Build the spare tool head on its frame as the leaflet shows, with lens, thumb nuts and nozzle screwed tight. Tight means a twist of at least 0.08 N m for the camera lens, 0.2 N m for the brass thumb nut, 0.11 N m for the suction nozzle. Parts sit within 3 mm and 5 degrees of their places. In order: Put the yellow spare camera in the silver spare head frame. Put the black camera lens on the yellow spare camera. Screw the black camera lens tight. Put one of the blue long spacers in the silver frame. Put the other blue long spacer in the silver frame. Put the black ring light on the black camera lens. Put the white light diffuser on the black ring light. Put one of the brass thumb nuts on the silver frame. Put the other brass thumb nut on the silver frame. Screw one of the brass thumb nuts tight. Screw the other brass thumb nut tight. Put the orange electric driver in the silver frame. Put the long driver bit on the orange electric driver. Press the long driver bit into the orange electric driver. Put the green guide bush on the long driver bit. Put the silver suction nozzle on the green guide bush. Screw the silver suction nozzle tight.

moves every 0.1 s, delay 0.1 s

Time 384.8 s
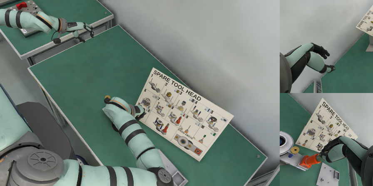C556 R516717358500600500586500551002t521536601i519547603m505554605e527660277 L457690447543589511421543456034t513484605i520438606m505438605e346655427

R501498495500501500500
R500498495500509500500
R500499496500518500500i499494498m499489496
R501499496500523500500e495508517
R500499495500524500500i499493498m499489496
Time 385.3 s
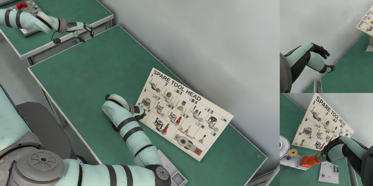C556 R516717358500600500594500535000t521539600i519546603m505552604e526662280 L457690447543589511421543457034t513484605i520438606m505438605e346655427

R500499495500524500500t495509496
R499499496500523500500i500493498
R498499496499515500500m500490496
Rt496508497m500489496
Ri498491496
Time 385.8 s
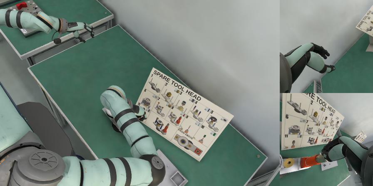C556 R517717358500600500600500499000t519541600i520547605m505551605e522665288 L457690447543590511421543457034t513484605i520438606m505438605e346655427

Rt496509496i498490496
R499498498500500500500
Rt496509496
Rm499489495
Rt496509496
Ri497489496
R497499496t496505498i498493497m499493496
